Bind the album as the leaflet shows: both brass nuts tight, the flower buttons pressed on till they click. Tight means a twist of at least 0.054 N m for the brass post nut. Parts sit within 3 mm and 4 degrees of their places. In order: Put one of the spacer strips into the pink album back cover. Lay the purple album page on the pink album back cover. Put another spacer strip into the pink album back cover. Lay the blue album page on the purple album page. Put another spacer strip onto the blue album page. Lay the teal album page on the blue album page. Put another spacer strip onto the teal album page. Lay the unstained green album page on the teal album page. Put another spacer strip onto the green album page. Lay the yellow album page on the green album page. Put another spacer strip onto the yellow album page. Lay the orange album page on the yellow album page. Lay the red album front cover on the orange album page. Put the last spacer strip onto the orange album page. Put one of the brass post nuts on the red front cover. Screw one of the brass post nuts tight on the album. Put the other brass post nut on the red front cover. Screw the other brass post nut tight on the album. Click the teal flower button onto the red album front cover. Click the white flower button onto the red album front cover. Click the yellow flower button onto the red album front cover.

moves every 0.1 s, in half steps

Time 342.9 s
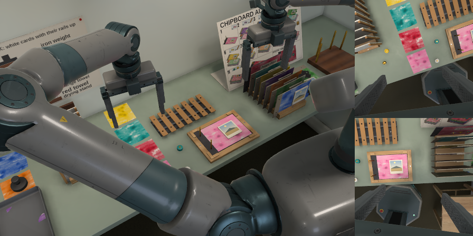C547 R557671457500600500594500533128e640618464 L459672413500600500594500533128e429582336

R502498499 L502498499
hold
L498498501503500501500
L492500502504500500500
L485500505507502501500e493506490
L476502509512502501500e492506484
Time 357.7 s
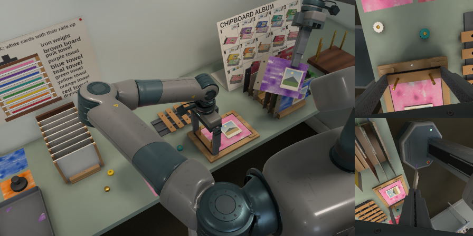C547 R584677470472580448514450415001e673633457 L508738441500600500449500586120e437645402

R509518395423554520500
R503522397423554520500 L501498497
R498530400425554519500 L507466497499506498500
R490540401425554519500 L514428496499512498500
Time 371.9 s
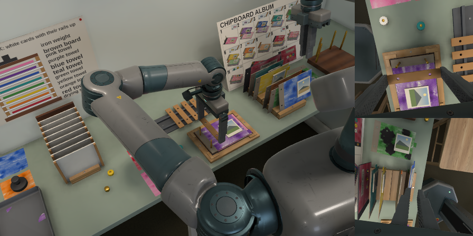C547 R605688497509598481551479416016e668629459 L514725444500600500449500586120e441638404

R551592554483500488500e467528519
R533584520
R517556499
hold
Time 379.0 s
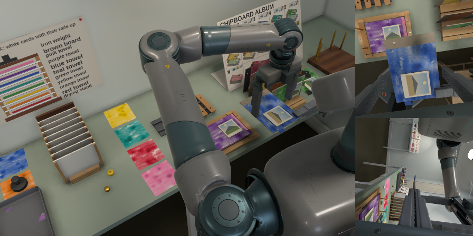C547 R580697431414500449500400500001e707662431 L562693439500600500586500551128e479624422

hold
R499498498 L500512500
L498524501
L498530501
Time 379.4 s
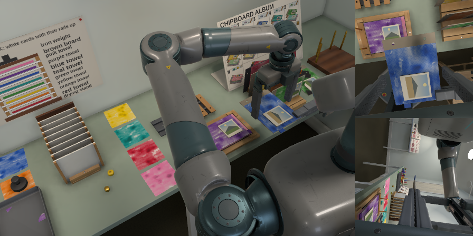C547 R580698431414500449500400500001e707662431 L562696439500600500586501551128e479625423

L497526499
L499518498
L500510496
L499504498
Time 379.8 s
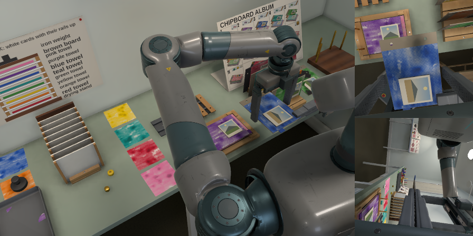C547 R580697431414500449500400500001e707662431 L562699439500600500586500551128e479627424

L499500498502500499484
hold
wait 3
L498498496500500500504
R498498496500500500515
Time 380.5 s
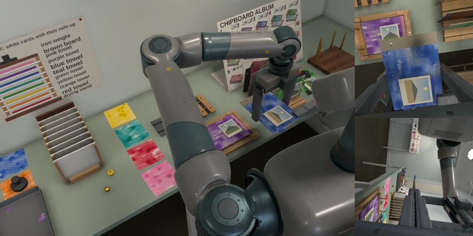C547 R580697431414500449500400500001e707662431 L562699440500600500586500551119e479628424

hold
hold
L499498498
R504498500
R529498515
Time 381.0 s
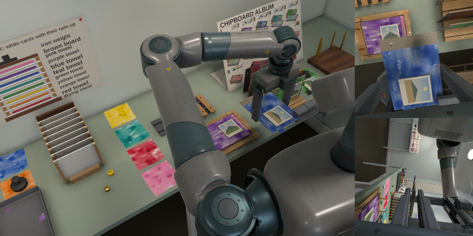C547 R580697431414500449500400500016e707662431 L562699440500600500586500551119e479628424

R553494535504498498500 L492498497
R559478561518486496500 L462500498500496500500
R547460582535472490500 L428504500500486500500
R516446592555460486500 L408516507500458500500
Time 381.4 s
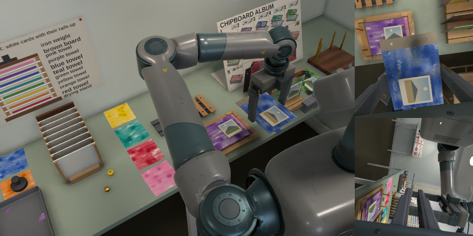C547 R589695441418506444499400491016e707659431 L557699440500600500585500553119e474628422

R488440594567452483500e413442597 L409528513499430498500
R473448594570448481500e389428608 L422536516500410500500
R470462597572446480500 L431538518500402500500
R471484599574446479500 L436538518500400500500e455514479
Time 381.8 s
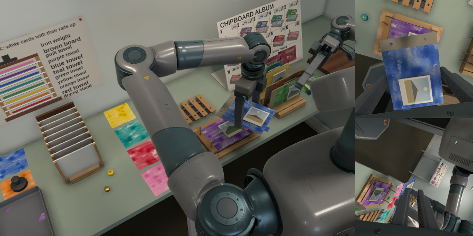C547 R587687456436535432497410456016e691648447 L544704442500600500557500582119e462631417

R470502602575446481500 L434538519500400500500e454512477
R469520605575446481500 L434538519500400500500
R469534609577446480500 L434540519500400500500
R470542613576446478500 L436542518503404501500
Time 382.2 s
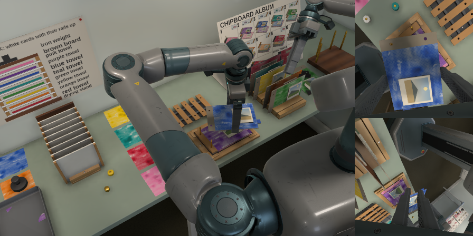C547 R583688474463570439508437423016e669638460 L532712446500600499499501600119e454633413

R469544615576446478500 L442546518503410501500
R468544618576446478500e399464529 L458556510501438502500
R468542618575446481500e414464520 L477560506500466500500
R469536609569450484500 L491544500500488500500
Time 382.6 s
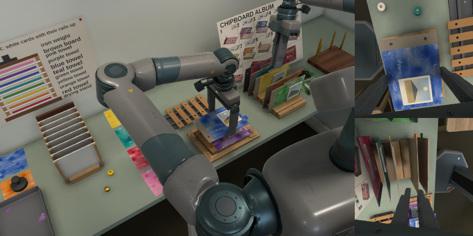C547 R577696495488594468531473409016e652631465 L523721449500600500452500588119e449638411

R473528594561458485500
R482516561542472490500 L501504497
hold
hold
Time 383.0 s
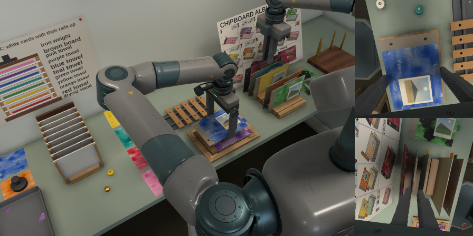C547 R573701510500600499551499414016e646629466 L523725449500600500449500586119e449640411

hold
hold
L478498486
L460498475
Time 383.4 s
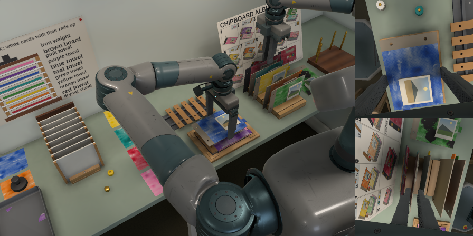C547 R573701510500600500551500414016e646629466 L521725448500600500450500586119e448640410

L460500475
L477502484
L493508494
L499512498
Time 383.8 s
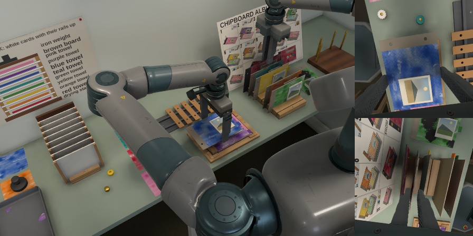C547 R573701510500600500551500414016e646629466 L517726446500600500450500586119e444641407

L502522499e504510505
R499498498 L501534497
L502546499
L500552500
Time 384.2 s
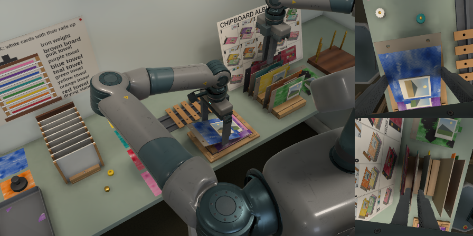C547 R573701510500600500551500414016e646629466 L517730446499600499450500587119e445642408

L499546498
L498548496
L498542496
L498538496498498501515
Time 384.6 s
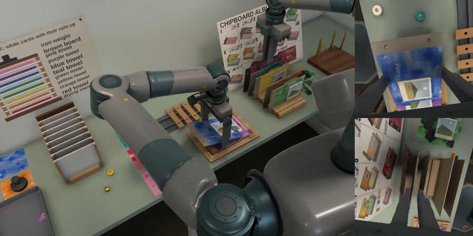C547 R573701510500600500551500414016e646629466 L517732446500600500450500587125e444644408

hold
L499506498
L498462496
L497430497
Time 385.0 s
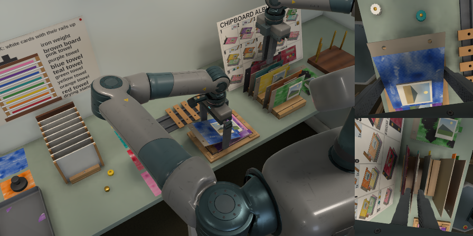C547 R573701511500600500551500414016e646629466 L517735446500600500450500586128e444646408

L486406508
L467404524
L437442544e476470476
L410488563e471500476
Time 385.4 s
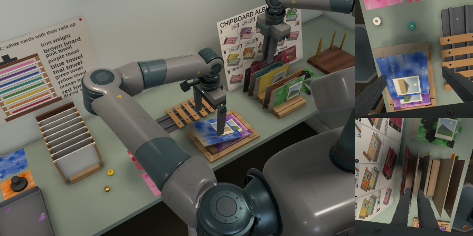C547 R573701510500600500551500414016e646629466 L510720451500600500450500586128e442637405

L393520573e473522479
L386532579e477534484
L388540578e484538490
L396548574e496538500
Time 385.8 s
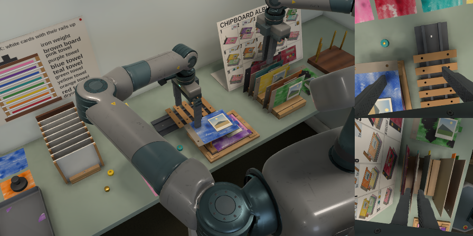C547 R573701510500600500551500414016e646629466 L491725465501600499450501586128e437641401

L410552563503498501500
L430554548
L458534528
hold
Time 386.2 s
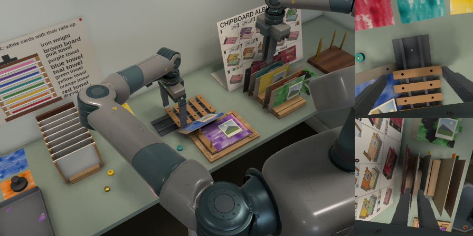C547 R573701510500600500551500414016e646629466 L480733473501600499449501586128e437647401

L496502502
hold
hold
R483500468505496515500 L500468500
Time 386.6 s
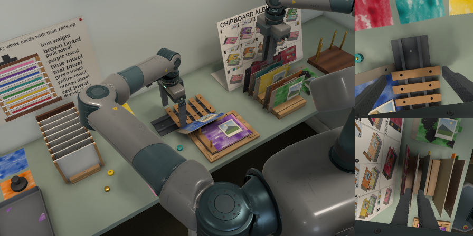C547 R573701510500600500551500414016e646629466 L479734473500600500449500586128e437648401

R464498435510490531500 L505438496497500499500
R444496398514482549500 L526410475485500491500
R432490377516478559500 L553404452469500481500
R425492365517476565500e608548466 L579414428452500472500
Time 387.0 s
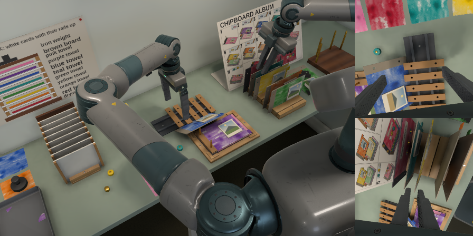C547 R563701493472596507556523421016e661632463 L485719469507599489449513585128e438642402

R421494362517476567500e594554466 L594430413440500466500
R417510367516476569500 L593446415440502466500
R414524375516474574500 L578458429451502470500
R413544392516474572500 L548472456469500481500
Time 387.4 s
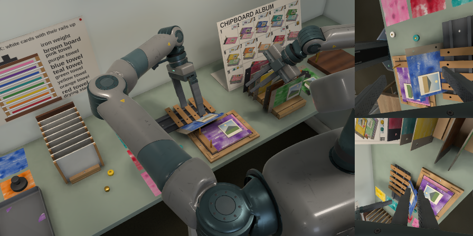C547 R549704471435575510551554433016e676644457 L500710456525588459456548576128e444644407

R420558411516474568500e529622482 L522486477485500491500
R421566428515478561500e505630487
R423572438514480555500
R427564452510484542500
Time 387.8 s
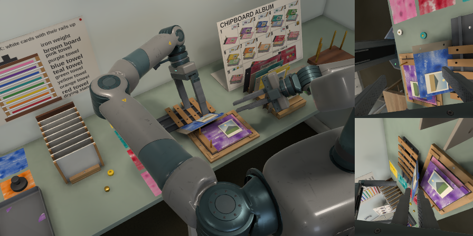C547 R535715460412547505537575445016e679666454 L501709454526585455457552574128e445645408

R432550472507490525500
R448530487503496512500
R469514494
hold
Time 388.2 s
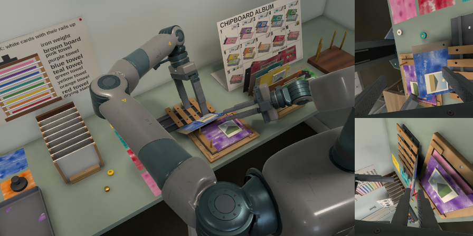C547 R527721457408540503532578447016e673680454 L501709454526585455457552574128e445645408

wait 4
R499500498
hold
hold
R497500499
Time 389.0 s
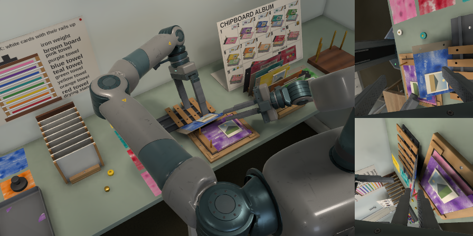C547 R527721458408540503532578447016e673681454 L501709454526585455457552574128e445645408

R486502498
R472506497
R460512499 L498500496
R453516499
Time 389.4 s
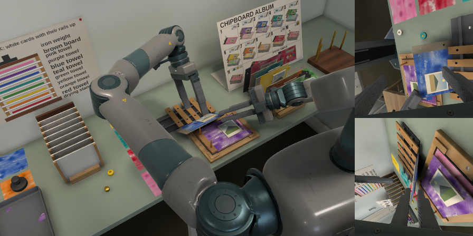C547 R522723458408540503532578447016e669683455 L501709454526585455457552574128e445645408

R460514499
R472510497
R486504498
hold
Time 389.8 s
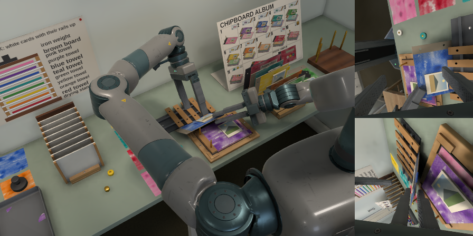C547 R518725458408540503532578447016e664687456 L501709454526585455457552574128e445645408

hold
hold
R501498497500500500484
hold
hold
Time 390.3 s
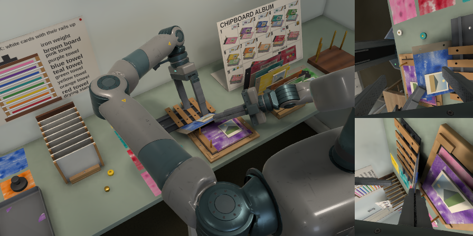C547 R517725458408540503532578447001e664687456 L501709454526585455457552574128e445645408

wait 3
R502496495
R504490489497500499500
R509482481497500497500
R513474472
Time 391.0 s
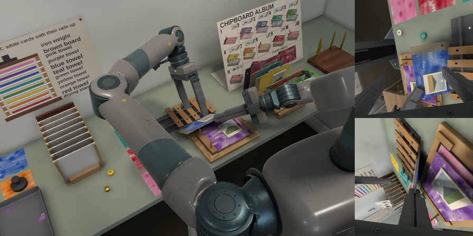C547 R518724457409540503533578446001e664687456 L501709454526585455457552574128e445645408

R520460471503500501500e520490495
R521442479510502507500e529492491
R522428486516502510500
R520422491518502511500
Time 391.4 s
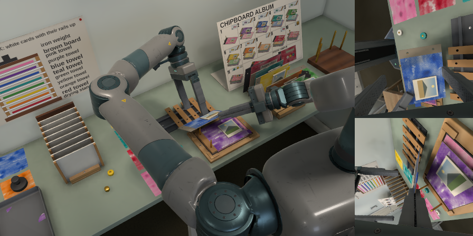C547 R522715453408538505530581449001e669685455 L501709454526585455457552574128e445645408

R516438491516502510500
R508462494
R503484497
hold
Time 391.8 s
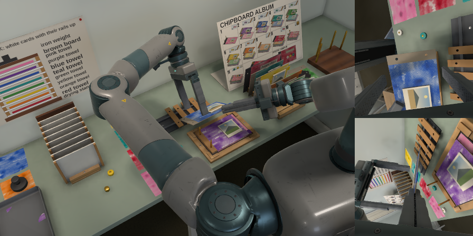C547 R524707452406534509527585455001e672686453 L501709454526585455457552574128e445645408

hold
L505508491
L508518488499502498500
L510524482
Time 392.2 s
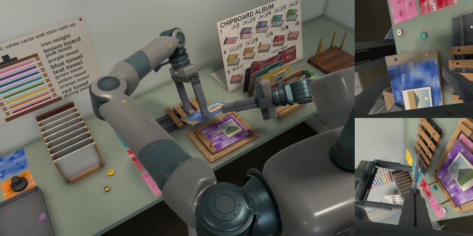C547 R524707452406533509526585455001e672686453 L502711453526585455457552574128e444646408

L509522485
L506514489
L503508492
hold
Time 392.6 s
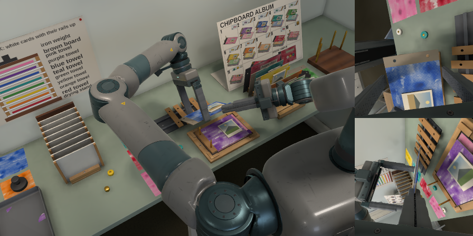C547 R524707452406533509526585455001e672686453 L503714451527585455458553574128e444648407

L499500498500500500484
hold
hold
L501498497
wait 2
R501498497500500500515 L499498498500500500504
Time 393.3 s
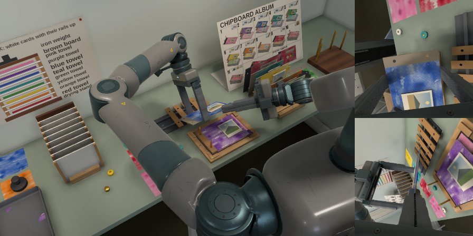C547 R524707452406533509526585455001e672686453 L503714451527585455458553574119e444648407

hold
hold
hold
R505496496
R532486494
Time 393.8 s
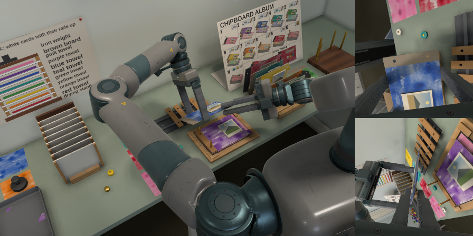C547 R524707452406534509526585454016e672686453 L503714451527585454458553574119e444648407

R565472497500500496500 L501498497
R586454520494506483500e570416485
R591442544489512467500e555402495 L503498497503500501500
R585436565484516455500e530390508 L515500495511500506500e498484501
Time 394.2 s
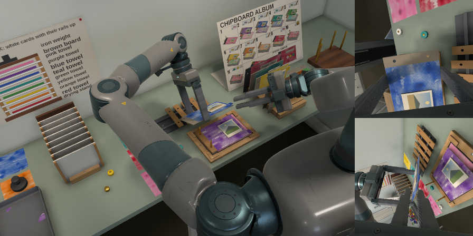C547 R537700456410541511531581451016e683674450 L503714451527585455458553574119e444648407

R578436574481518445500 L534502493526500514500
R578440588478522438500 L558504491542500525500
R583454603475526430500 L579502490557498533500
R585476617473528427500 L585508489559498532500
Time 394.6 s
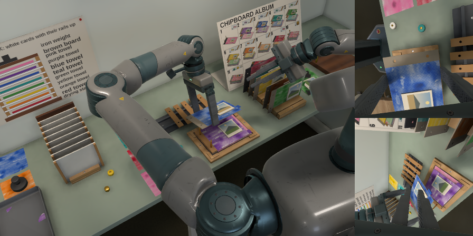C547 R551691471431571514549560437016e681654454 L511716450514596474452529583119e444640407

R581506628472528425500 L577522491552500527500
R576530632473526427500 L554538493537500518500
R570548633475526426500e374450551 L529550496519500509500
R563550623477524431500 L510546498
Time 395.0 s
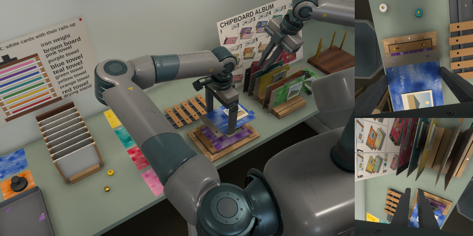C547 R565695494470595507557524421016e665643462 L523721449500600500449500586119e449635410

R553544606481522440500 L500528496
R542530577488516455500 L498510496
R526516543495510474500
hold
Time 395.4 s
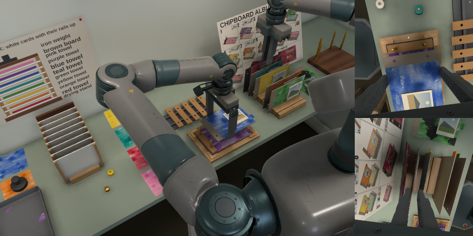C547 R572701509497600499552501415016e648640468 L522725449500600500449500586119e449638411

hold
hold
hold
hold
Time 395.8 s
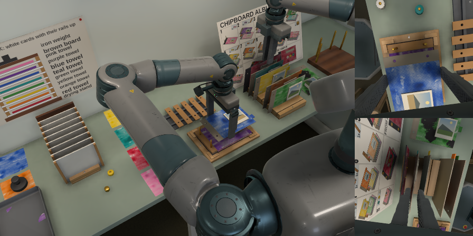C547 R573702510500600499551500414016e647640468 L523725449500600500449500586119e449638411

hold
R498496496
hold
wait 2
L478498486
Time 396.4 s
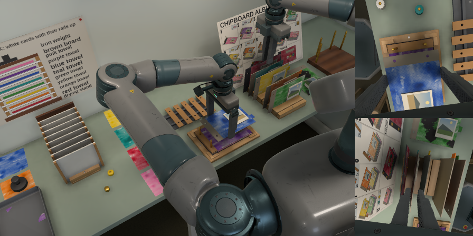C547 R573701510500600500551500414016e647640468 L523725449500600500449500586119e449638411

L460500475
L461500476
L477504484
L493508494
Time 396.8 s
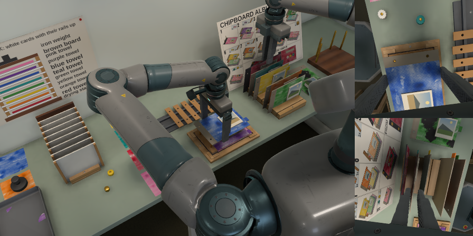C547 R573701510500600500551500414016e647640468 L517725446500600500449500586119e444638407

L501514497
L502522499
L502536499
L502548499
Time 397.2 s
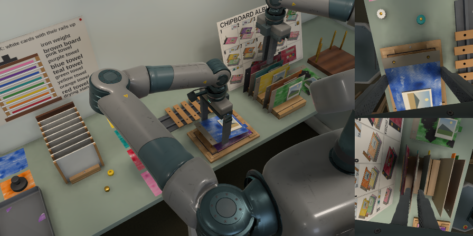C547 R573701510500600500551500414016e647640468 L517728446499600499449500586120e445640408

L500550500
L499536498
L498524496
hold
